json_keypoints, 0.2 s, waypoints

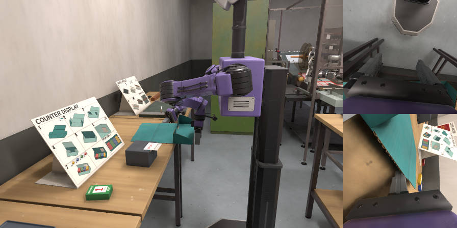R 476 -241 899, 46 77 -44, 23 38 90, 0. L 239 -116 861, 5 0 -100, 4 100 0, 94. Base. Camera 178 1159 1374, 16 -95 -27, -99 -16 -3
{"right": {"points": [420.6, -333.2, 951.1, 473.7, -244.3, 889.6, 478.2, -236.8, 907.5]}, "left": {"points": [233.5, -115.5, 980.9, 241.7, -58.9, 861.1, 236.6, -172.6, 861.1]}, "base": [0.0, 0.0, 0.000]}

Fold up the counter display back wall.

{"right": {"points": [420.6, -333.7, 951.3, 473.6, -244.9, 889.6, 478.2, -237.2, 907.9]}, "left": {"points": [236.4, -115.6, 991.8, 244.7, -59.1, 871.9, 239.6, -172.8, 871.9]}, "base": [-0.1, 0.0, -0.001]}
